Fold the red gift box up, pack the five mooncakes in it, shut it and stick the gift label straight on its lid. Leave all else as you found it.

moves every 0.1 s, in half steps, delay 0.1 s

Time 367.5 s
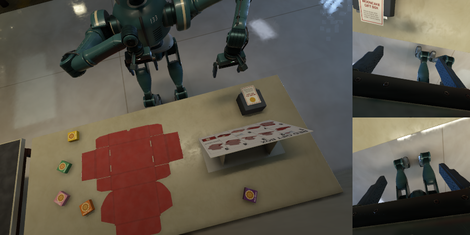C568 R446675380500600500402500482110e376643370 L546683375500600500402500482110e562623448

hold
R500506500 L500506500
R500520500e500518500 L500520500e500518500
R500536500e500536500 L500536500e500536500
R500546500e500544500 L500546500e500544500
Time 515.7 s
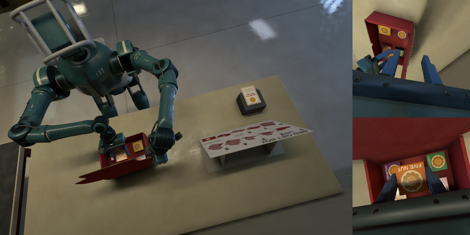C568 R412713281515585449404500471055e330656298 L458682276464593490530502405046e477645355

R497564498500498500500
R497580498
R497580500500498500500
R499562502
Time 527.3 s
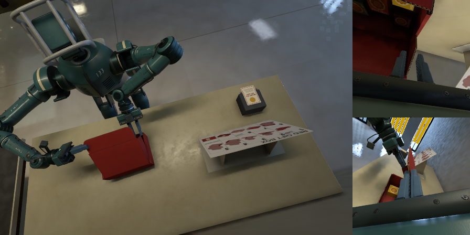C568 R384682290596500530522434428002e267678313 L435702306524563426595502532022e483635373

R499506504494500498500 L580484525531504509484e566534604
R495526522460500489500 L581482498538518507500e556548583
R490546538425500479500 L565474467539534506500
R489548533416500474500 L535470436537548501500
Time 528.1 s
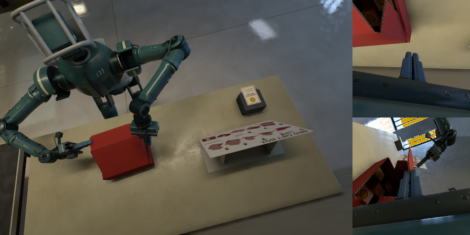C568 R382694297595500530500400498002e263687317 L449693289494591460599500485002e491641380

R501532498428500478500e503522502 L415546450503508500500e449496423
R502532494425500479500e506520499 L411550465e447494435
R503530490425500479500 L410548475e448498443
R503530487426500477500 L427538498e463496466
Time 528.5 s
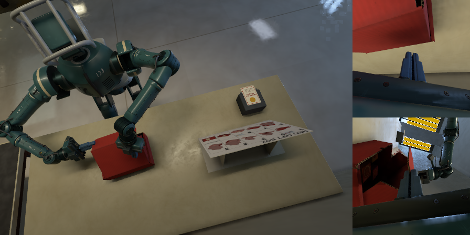C568 R382701296595500530484415551002e264693317 L430702279491593464598501478002e479640361

R502530484428500478500 L447524522
R503528487434502481500 L463512534
R502528491442502482500 L476506537
R501532496453502485500 L482504539
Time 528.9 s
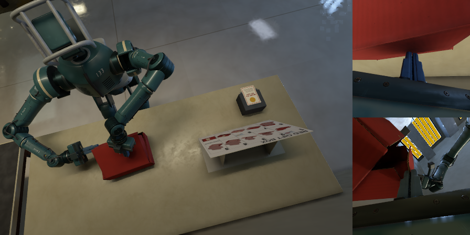C568 R382707294595500531472455585002e267699317 L420707283492592463598500479001e473639357

R499538502462502487500 L483504540
R499540507470504489500 L486504540
R498538509478504493500 L490502538
R499524507485502496500 L491500537
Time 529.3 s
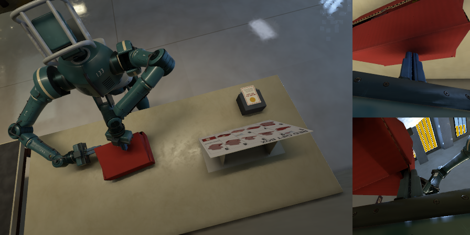C568 R382715295595499530470481593002e267705319 L417707291492593463598500479002e474636360

L490500535
L493500522
hold
hold
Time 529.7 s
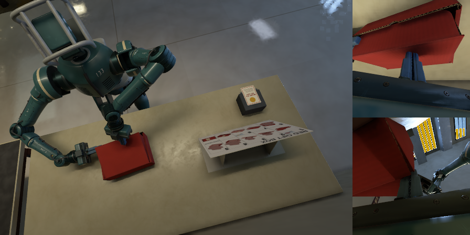C568 R382717295595499530470485594002e267707320 L415707297492592463598500479002e475635362

R500500500499500502515
R497500500499500502507
R487500497
R469500491
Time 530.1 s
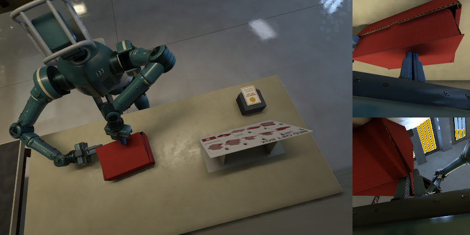C568 R381717295595500530470485594008e267707320 L415707297491593463598501479002e475635362

R443498485
R428496478497500500500e468470521 L500504500
R436492472484498510500 L498516506
R455484467467496522500 L497530510
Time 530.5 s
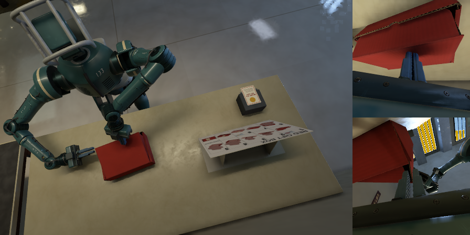C568 R368717291595502530470487595008e262702324 L415707297491593463598500479002e475635362

R479476468451496533503 L497538510e493502492
R494468469439496541503 L498536509
R499466469437494544495 L498534506
R500464464437494544500 L498534506
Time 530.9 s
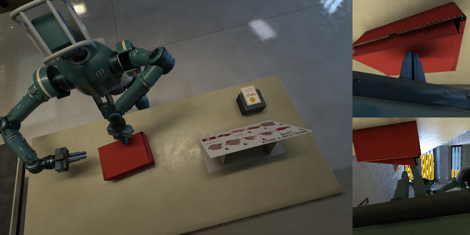C568 R364711284589538525466517593011e260692322 L414715299491592463598500479002e475635361

R497466465437496544500 L499526504
R493462464437496544500 L500518503
R494460462437494544500 L502510501
R496460461435494543500 L500498500
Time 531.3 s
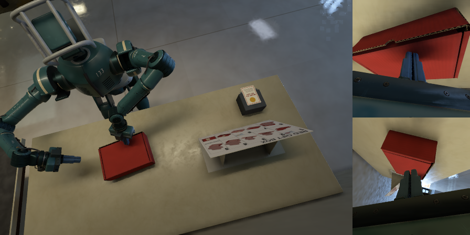C568 R363702276569572501452545575002e264683316 L414720300492593463598500479002e474637359

R495462465442496538500 L503458500
R495466471450496534500e523464480 L503416500e503488518
R498480483471498520500 L503402500e504468537
L503412500
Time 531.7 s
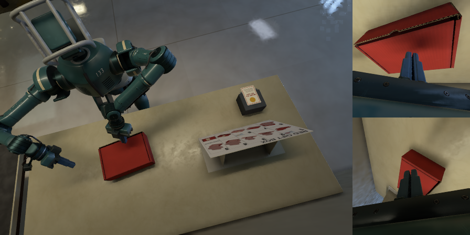C568 R363694269548582470435556552002e269675311 L414708300492593463598500479002e476636362

L500446500
R500500500500500500500 L500482500
L501500498
hold
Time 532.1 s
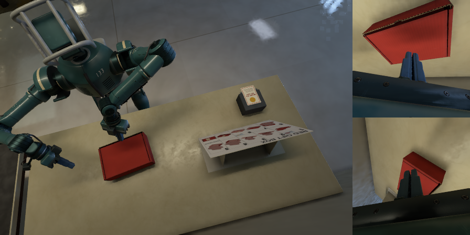C568 R362694269547583469435556551002e270675310 L415698300491593463598500478002e476631367

hold
hold
B496502501
B487508503
B474516505
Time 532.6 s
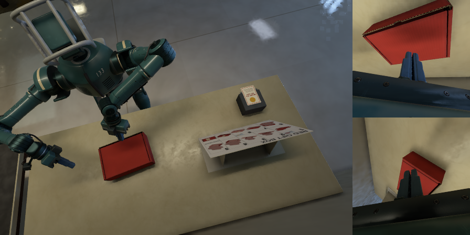C568 R363695270547583469435556551002e270675311 L415699301492593464598500479002e476631367

B462523507
B455527509
B454528509
B458526508
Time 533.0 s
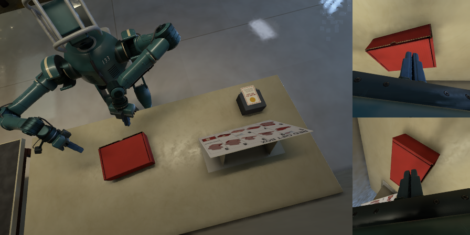C568 R371694290548583470434556549002e276675326 L422699322492593463598500481002e481631387

B466521507
B477514505
B490506502
hold
